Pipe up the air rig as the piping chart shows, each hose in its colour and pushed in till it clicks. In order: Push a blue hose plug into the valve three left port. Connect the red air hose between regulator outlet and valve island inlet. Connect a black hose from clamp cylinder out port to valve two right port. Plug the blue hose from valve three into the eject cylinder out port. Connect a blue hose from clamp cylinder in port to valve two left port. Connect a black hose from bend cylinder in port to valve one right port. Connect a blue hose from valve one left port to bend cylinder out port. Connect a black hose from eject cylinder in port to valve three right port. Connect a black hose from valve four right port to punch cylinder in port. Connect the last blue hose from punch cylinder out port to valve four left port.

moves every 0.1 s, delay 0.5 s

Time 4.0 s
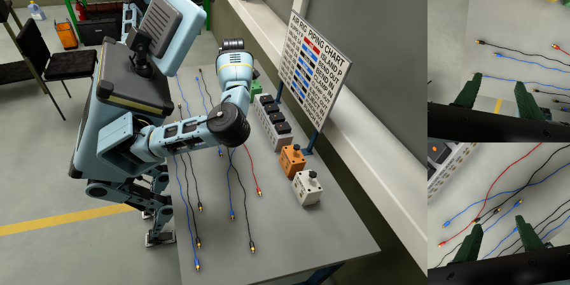C547 R525661441507599492460495408048e513619372 L483645576500600500523500403048e408609582

R512521465498517497500
R512521464498517497500e491510475
R513520464498517497500e490509477
R514519465498517497500e490511478
R512520465498517498500e490513479
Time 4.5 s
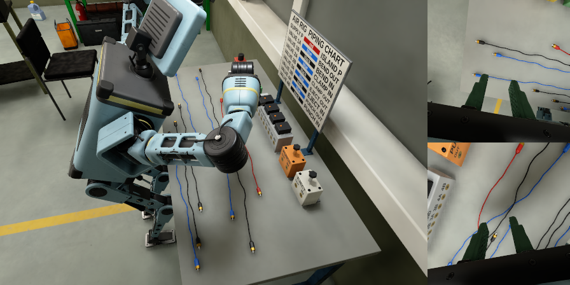C547 R532671424508599486435495424032e510627357 L483645576500600500523500403032e408609582

R512520464498517497500e490512480
R513520464498517497500
R513520465498517497500
R512518469498515498500
R510513475499512498500
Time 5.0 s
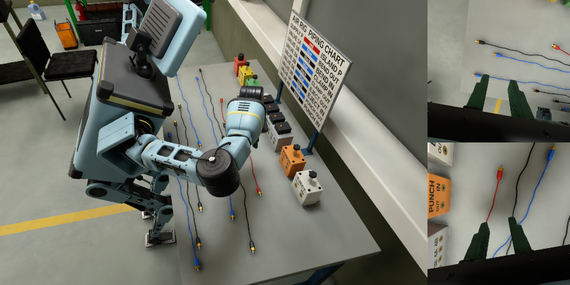C547 R539683404507598480414496449032e505633344 L483645576500600500523500403032e408609582

R506509482499508498500
R504506487499506499500
R502503494
hold
hold
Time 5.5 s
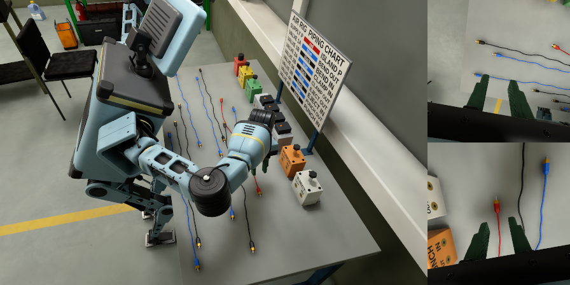C547 R546692386505597476403499477032e500639335 L483645576500600500523500403032e408609582

R500500500
L500500500500499500500
L498501502500498500500
L495502504500496500500
L493503506499493500500
L491505508499491501500
L489506509499489501500
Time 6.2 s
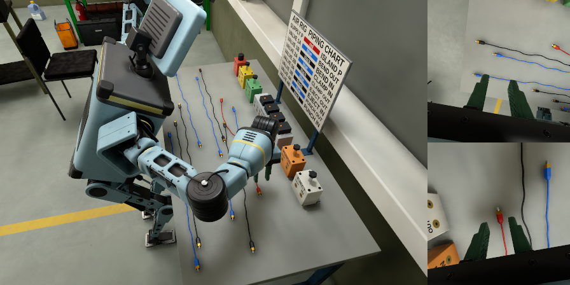C547 R547694383505597475402500482032e499641334 L483645576500600500523500403032e408609582

L487508510498486501500
L485510510497485501500
L484512510497484501500
L484514510497482501500
L484516509497480502500e486519506
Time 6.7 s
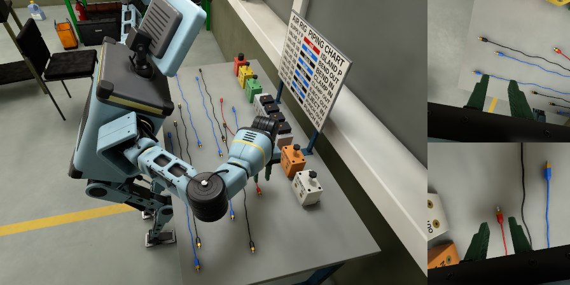C547 R547694383505597475402500482032e499641334 L479646579500600499535499406032e405612584

L485519507496480503500e487520506
L486521504495480503500
L488523502495480504500
L491525500495479505500e496529508
L494528497495480506500e499533509
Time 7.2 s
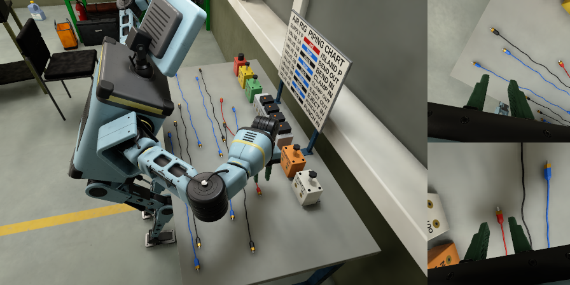C547 R547694383505597475402500482032e499641334 L470654585499600492565495424032e397622588

L498532493494481507500e504534508
Re500498500 L503534490494482507500e509535507
L507534485495484508500e515537507
L514531481495486508500e522537506
L521531477494488507500e529537505
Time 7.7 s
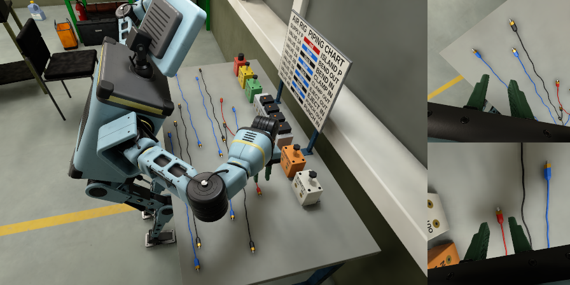C547 R547694383505597475402500482032e499641334 L465666586497598483588494453032e393638593

L530528473494490506500e535532502
L537525468494492505500e542529500
L541520464495494504500e547524496
L542516460497496504500e550519493
L542511457498497504500e551511490
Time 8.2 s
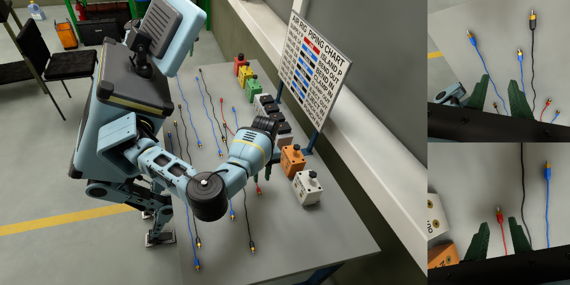C547 R547694383505597475402500482032e499640334 L469684578490595470598504482032e403658596

L540508455500498504500e552506487
L538504454503499504500e552499484
L535502454506499503500e551493481
L532500455508499502500e548488479
L528498457509499502500e545483477
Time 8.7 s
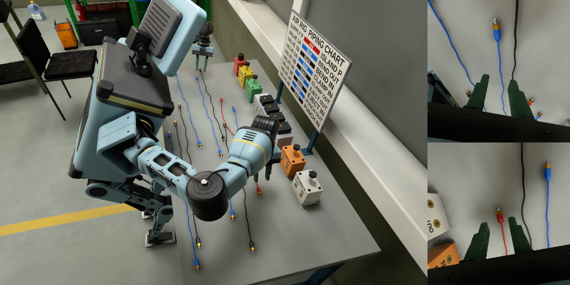C547 R547694383505597474402500482032e499640334 L490695559485591461599513493032e429670593

L525497459511499501500e541480475
L522495463512498499500e537477474
L519495467513498498500e532475474
L517495471513498498500e529474473
L516495474513497497500e525473473
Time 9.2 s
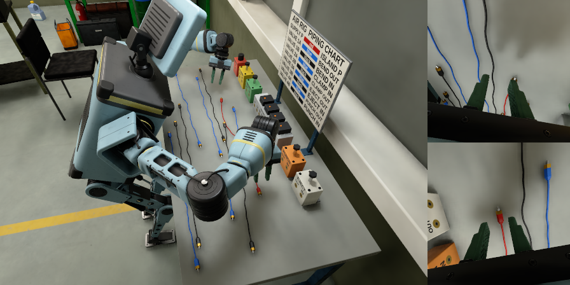C547 R547694383505597474402500482032e499640334 L511697531479593471598521497032e457666582

L514495477513497496500e521474473
L512494482513497495500e517475475
L511494485512497495500e514477477
L510495488511497495500e511480478
L509493490510498495500e508481481
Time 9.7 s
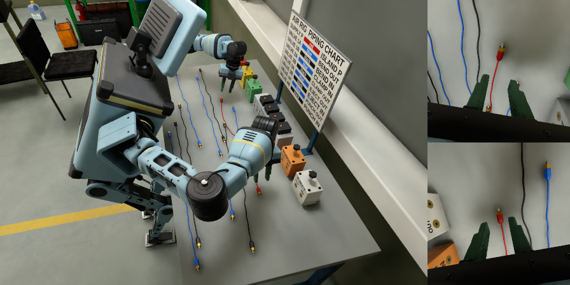C547 R547694383505597474402500482032e499641334 L521694515481598492598519505032e475652567

L507496493509498496500e506484483
L507495495507498496500e504485486
L504497496505498497500e503490490
L503496497504499497500e502492492
L502500499e501496495
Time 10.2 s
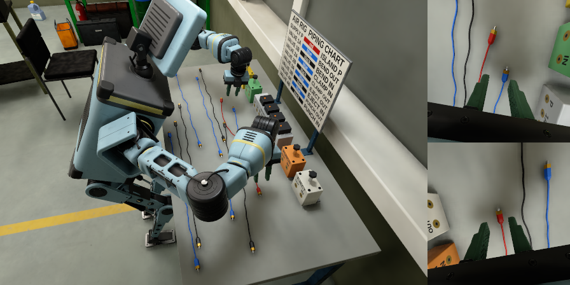C547 R547694383505597474402500482032e499640334 L527691506490598514599508514032e482640555

L501500499501500499500
hold
hold
hold
L500508501
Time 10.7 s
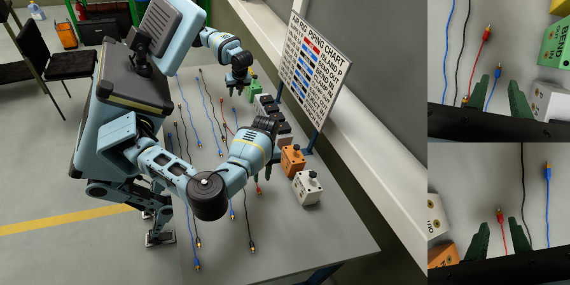C547 R547694383504597474402500482032e499641334 L530689503495597525598501518032e483635549

L501516501
L500522502
L500525502500501500500
L500526501
L500526500
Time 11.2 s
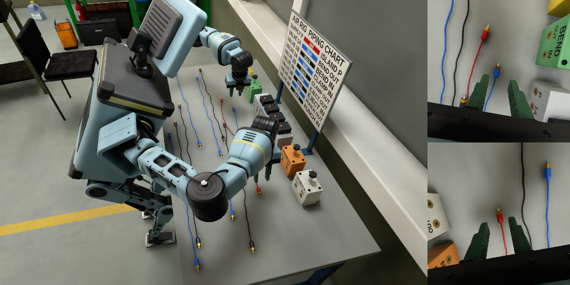C547 R547694383505597475402500482032e499641334 L530689503496597526598500518032e483635549

L499527500
L499526500e502509499
L500521500e502509499
L500515500e501508500
L499509500
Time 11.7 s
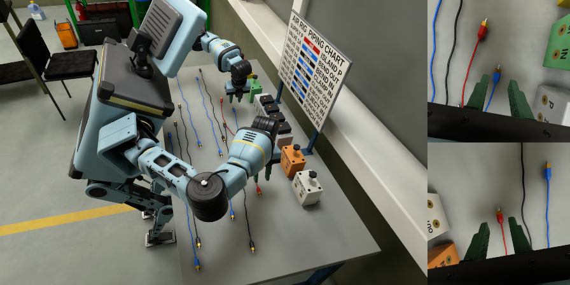C547 R547694383505597475402500482032e499641334 L530704504496597526599500517032e485642550

L501501500
hold
hold
L500499500500501500468
hold
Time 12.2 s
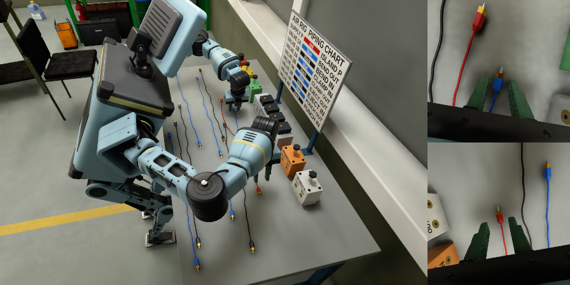C547 R547694383505597475402500482032e499640334 L530713504496597526599500517032e486646550

L500500500
hold
hold
hold
L500494498500501500500
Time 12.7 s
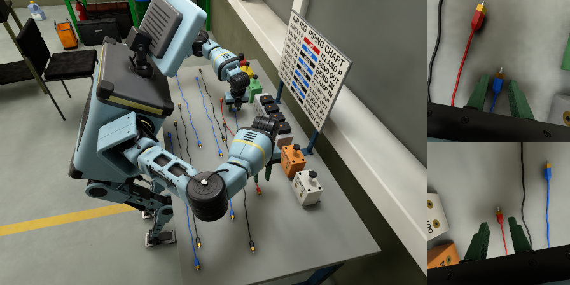C547 R547694383505597475402500482032e499640334 L530714504496597526599500516015e486647550

L501487496500504500500
L503482493500508500500
L504482491500511500500
L505486489500514500500
L505490487500516500500
L505493486500516500500
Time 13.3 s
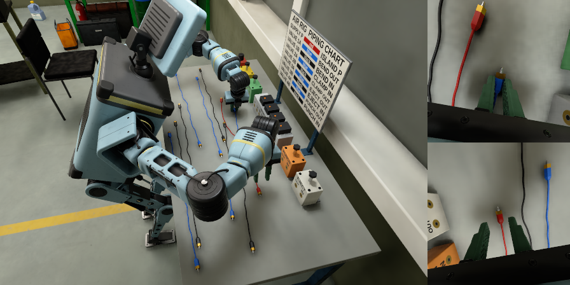C547 R547694383505597474402500482032e499640334 L530712503497597526599500515014e486645550

L505494485500516500500e503494490
L506495484500517500500e503494490
L506496484500517500500
L507497484500516500500
L506499484500516500500
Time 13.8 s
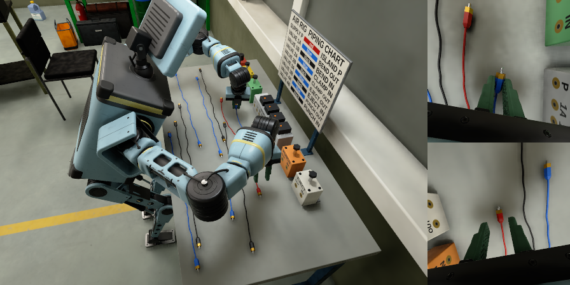C547 R547694383505597474402500482032e499640334 L532704498503597526599500490014e487642546

L506498484500517500500
L506498484500517500500
L506499483500517500500
L507500483499517500500
L507500481499516500500e503499489
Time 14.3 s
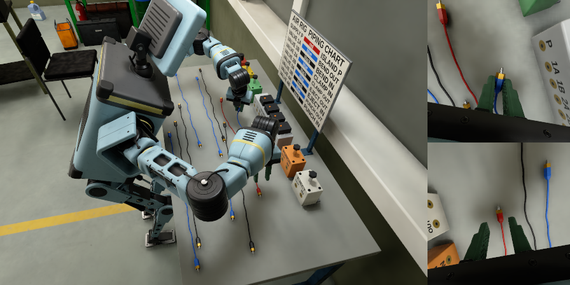C547 R547694383505597474402500482032e499640334 L535702489510597524591500459014e489641540

L507500480500516499500
L508502478500517499500
L509504476500517500500
L510503477500517500500
L511503478500516500500
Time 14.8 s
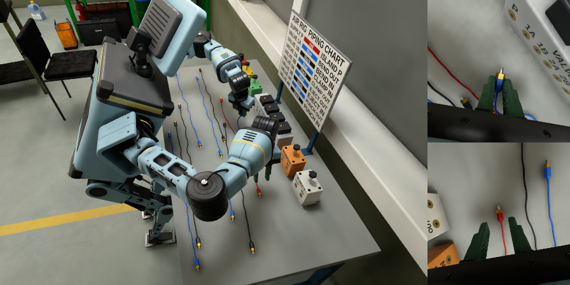C547 R547694383505597474402500482032e499640334 L539702480517597519573500432014e491641535

L513504480500516500500
L516505483500516500500
L518505489500514499500
L518505495500511499500
L516503498499507500500
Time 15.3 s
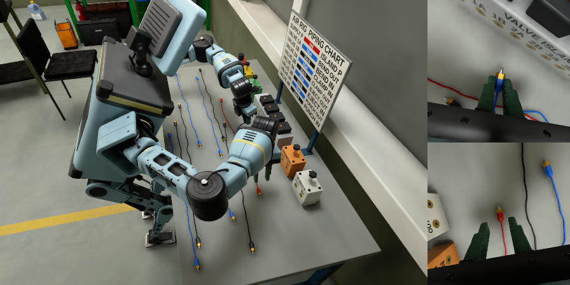C547 R547694383505597474402500482032e499640334 L544703467523597513548500412014e493644526

L512501499499504500500
L507501499
Le500497498
hold
hold
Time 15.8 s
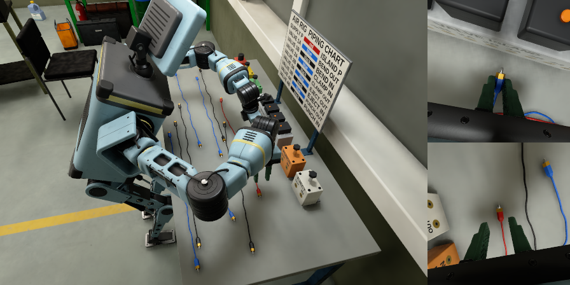C547 R547694383505597474402500482032e499640334 L553705461525597507524500403014e494647519

hold
hold
hold
L501500501
L502499501500501500500
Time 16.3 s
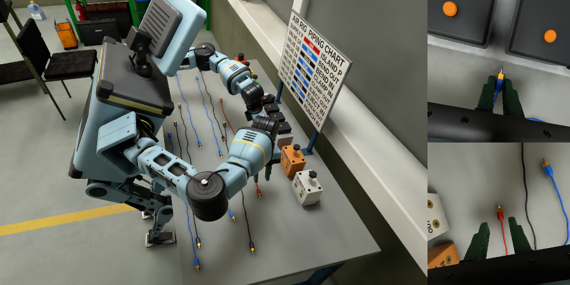C547 R547694383505597475402500482032e499640334 L555706460525597505522499402014e494647518

L503499501
L504500500
L504500500
L504500500
L504500501
L504500501
L503500501
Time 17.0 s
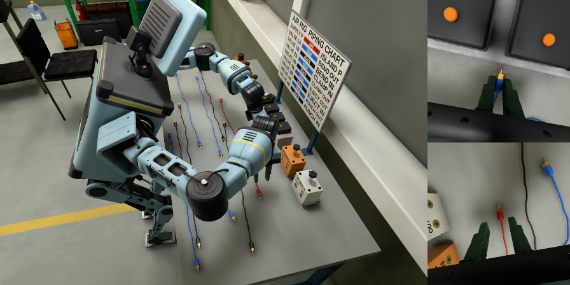C547 R547694383505597475402500482032e499640334 L556706461525597505521499402014e494647518

L503500501
hold
hold
L503500501
hold
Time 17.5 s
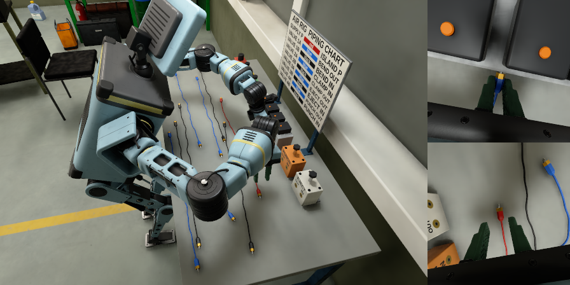C547 R547694383505597475402500482032e499640334 L558706461525597505521500402014e494648517

L504500501
L505500501
L505500501
L506500501
L506499501
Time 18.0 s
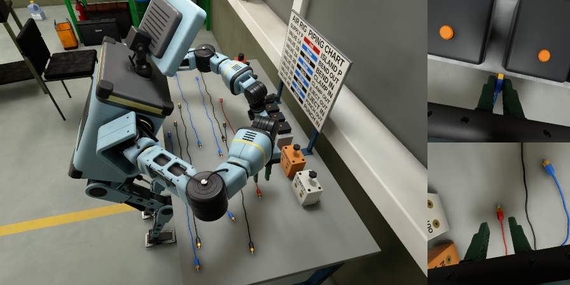C547 R547694383505597475402500482032e499640334 L559706461525597505521500402014e494648516

L506499501
L507499501
hold
L505499501
hold
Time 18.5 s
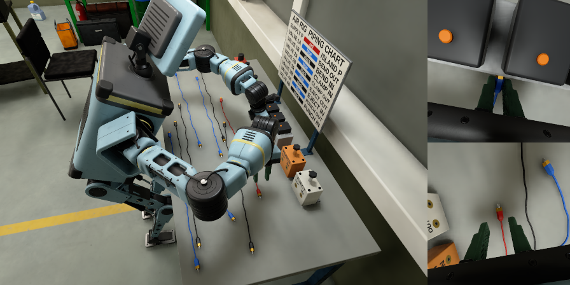C547 R546694383505597475402500482032e499640334 L559706461524597505522500402014e494648515

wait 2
L502499500
L501499500
L499499500
L498499500
hold
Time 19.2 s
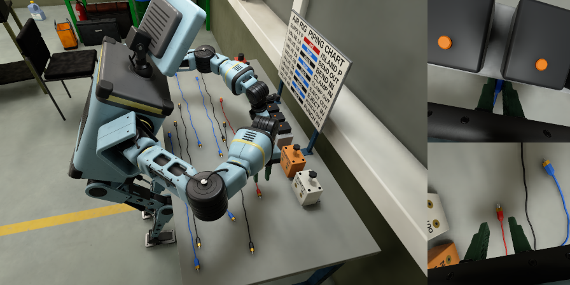C547 R547694383505597475402500482032e499640334 L560706461524597505521500402014e494648515

L498499499
hold
hold
L496499499
L495499499
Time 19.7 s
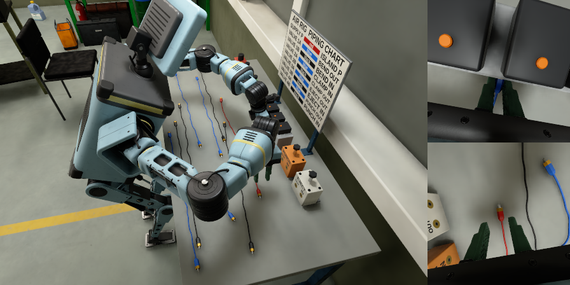C547 R547694383505597475402500482032e499640334 L560706461526597505521499402014e494648516

hold
L495499499
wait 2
L495499499
L493499499
hold
L495499499
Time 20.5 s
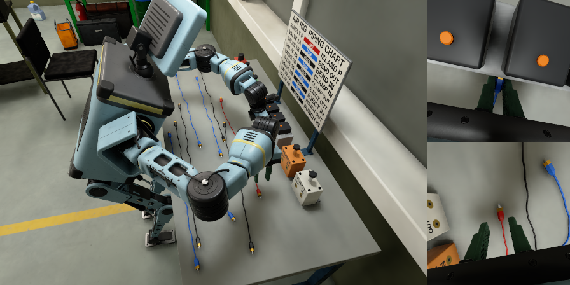C547 R547694383504597475402500482032e499640334 L560706461526596505521499402014e494648517

hold
hold
hold
hold
L501499500
hold
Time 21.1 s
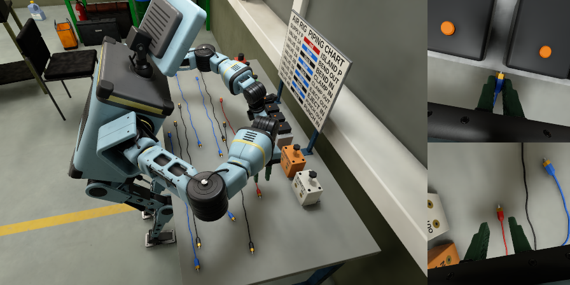C547 R547694383505597475402500482032e499640334 L558706461525597505521499402014e494648517

L502499500
L503499500
L504499501
L505498501
L506498501
L507498501
L508498502
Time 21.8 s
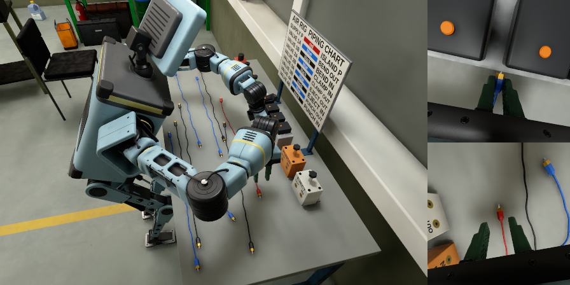C547 R547694383505597475402500482032e499640334 L558706461525597505521500402014e494648516

L509499502
L509499502
L508499502
hold
L509499502
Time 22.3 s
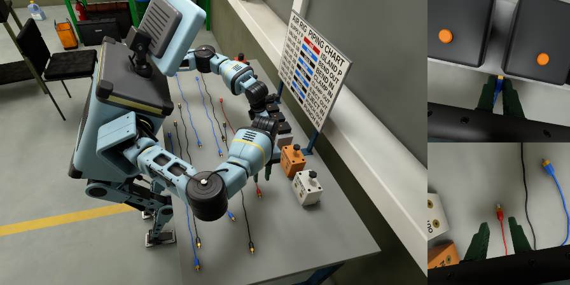C547 R547694383505597475402500482032e499640334 L559706461524597505521500402014e494649515

hold
hold
L508499502
L507499501
L505499501
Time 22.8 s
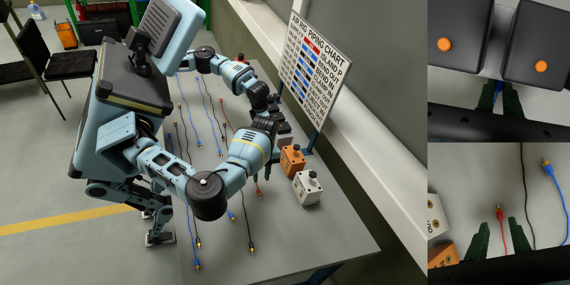C547 R546694383505597475402500482032e499640334 L560706462523597505521500402014e494649514

L503499500
L501499500
L499499500
L497499499
L496499499
L495499498
L494498498
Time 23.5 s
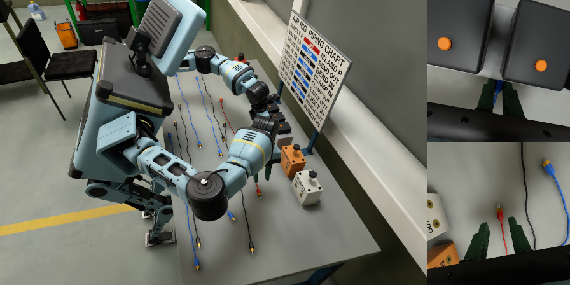C547 R547694383505597475402500482032e499640334 L560706462525597505521500402014e494649515

hold
hold
hold
hold
L497499499
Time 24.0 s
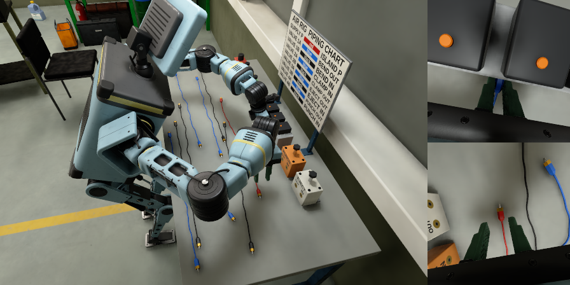C547 R547694383504597475402500482032e499640334 L560706461526596505521499402014e494649517

L499499499
L501500500
L503500501
L504500501
Le500496498
L503500500
L501500500
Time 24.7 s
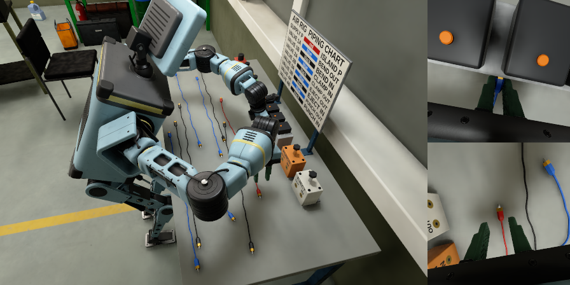C547 R547694383505597475402500482032e499640334 L560706461525597505521500402014e494649516

hold
hold
hold
L501499500500500500514
L501499500500500500508
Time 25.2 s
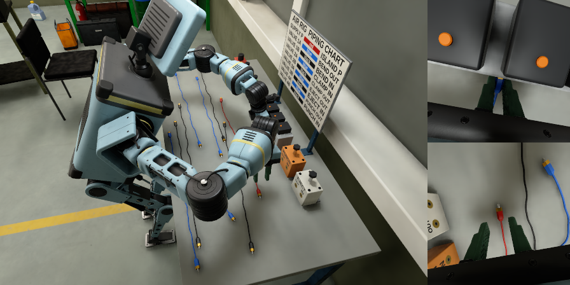C547 R547694383505597475402500482032e499640334 L560706461525597505522500402014e494648516

hold
L500501500
L498496500
L496488499
L494482499
L493481498
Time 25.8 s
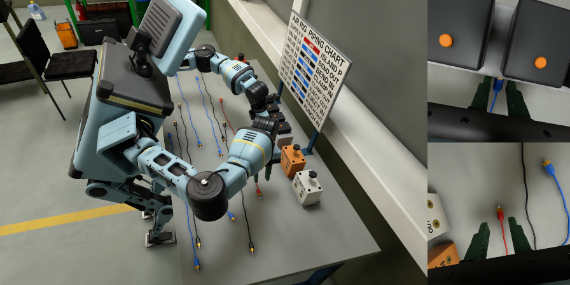C547 R547694383505597475402500482032e499640334 L560705461525597505521500402022e494648515

L495485498
L498493499
hold
hold
L495498503500497500505
